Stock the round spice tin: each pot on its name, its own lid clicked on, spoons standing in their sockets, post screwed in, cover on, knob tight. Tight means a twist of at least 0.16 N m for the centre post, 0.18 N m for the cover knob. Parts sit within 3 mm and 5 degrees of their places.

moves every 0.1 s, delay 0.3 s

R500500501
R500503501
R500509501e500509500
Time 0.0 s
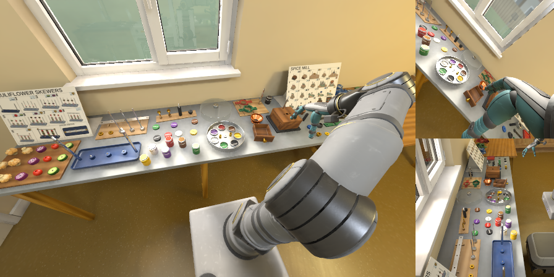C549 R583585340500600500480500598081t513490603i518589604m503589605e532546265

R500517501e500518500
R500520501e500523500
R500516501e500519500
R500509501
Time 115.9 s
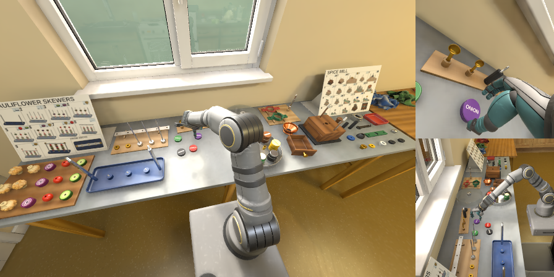C549 R483647393500600500531500595056t513505604i518573605m503573606e519562312

R500512500
R501506500
R501503500
hold
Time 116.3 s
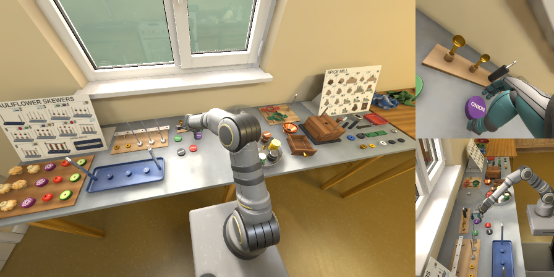C549 R484653393500600500531500595056t513505604i518573605m503573606e518565314

hold
R500500500
hold
hold
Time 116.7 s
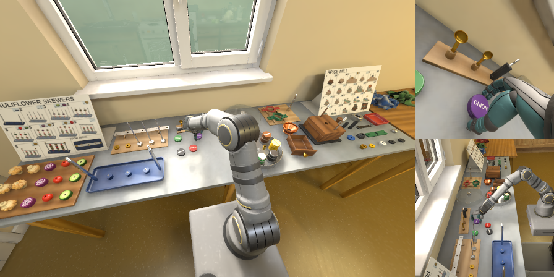C549 R484654393500600500531500595056t513505604i518573605m503573606e518565315

Rt500506500i500495500m501495500
hold
Rt500506500i500495500m500495500
Rt500505500i500495500m500495500
Rt500504500i500495500m500495500
Rt500504500i500495500m500494500
Rt500499500i500501500m500494500
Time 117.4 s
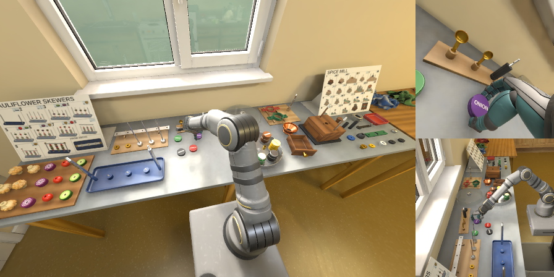C549 R484654393500600500531500595045t513511604i518568605m504569606e518565315

Rt500504500i499497500m500499500
Rt501515498i499492499m500497499
Rt502525495i499485497m500494497
Rt502526494i500485497m500492497
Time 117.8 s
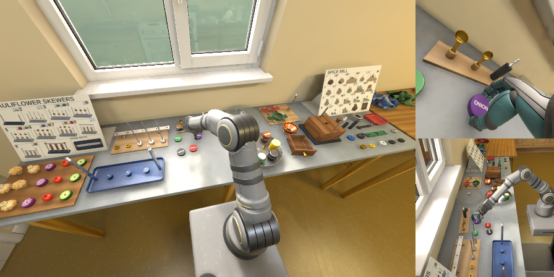C549 R484654393500600500531500595042t513510605i518566605m503564606e518565315

Rt502526493i500483496m500490497
R501498500
R502491499500499500500t501525494
R505482496500498500500
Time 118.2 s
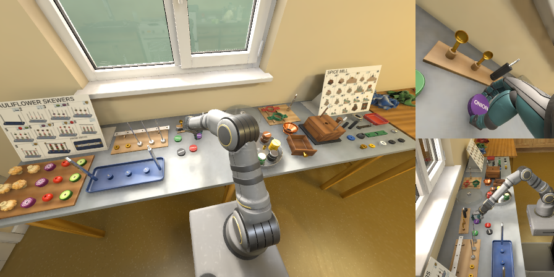C549 R484654393500600500531500595038t513513604i518565605m503564605e518565315

R516474487500494500500
R528469477500489500500
R539470467500485500500
R546474461500481500500
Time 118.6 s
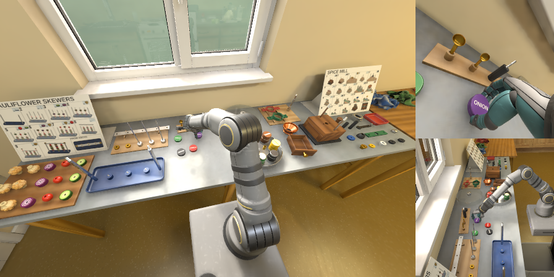C549 R485650392500600500529500596038t512513604i518565605m503564605e520561311

R549479460499479500500
R550483464499478500500
R546485473499480500500
R542488483500483500500
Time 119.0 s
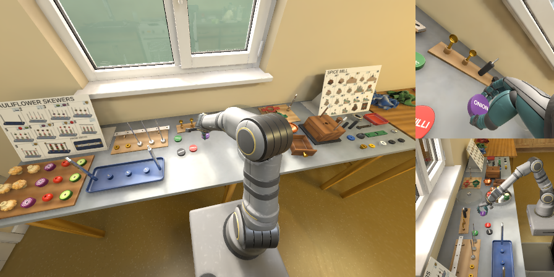C549 R501640378500600500506500600038t512513604i518564605m503563605e528550294

R538489489500485499500
R539489494500485499500
R542488497500484500500
R545487500500483500500
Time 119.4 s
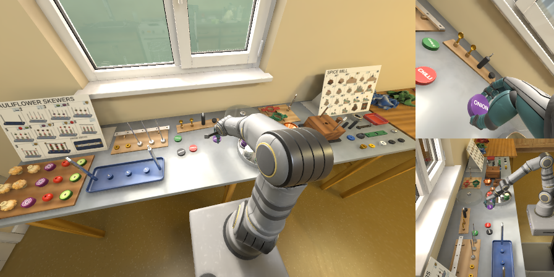C548 R515637373500600500488500599038t512513604i518564605m503563605e532547283

R551485504501481501500t503526493m501491498e519501503
R557485508501480500500
R560489510501480500500
R558496510500483500500
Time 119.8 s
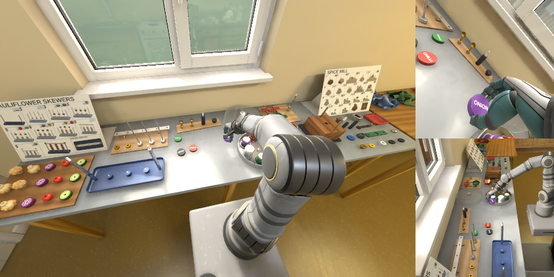C548 R530632372500600499469501595038t512513604i518564605m503563605e535546281

R544507508500488500500
R528516505500493500500
R513517503500496500500
R505513501
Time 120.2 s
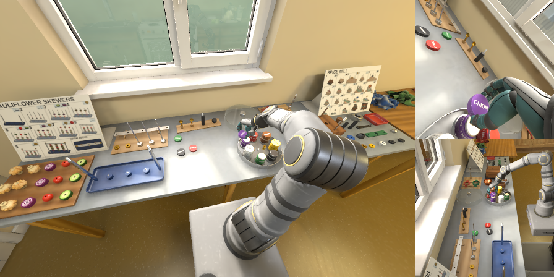C548 R548631376500600500450500587038t513513604i518565605m503564605e548550286

R501508501
hold
hold
hold
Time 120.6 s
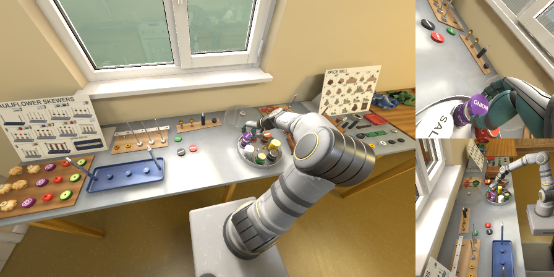C548 R552636376500600500447500585038t513513604i518565605m503564605e553552288

R500500500
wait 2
R501505501
R501510501
R501512501
R501512500
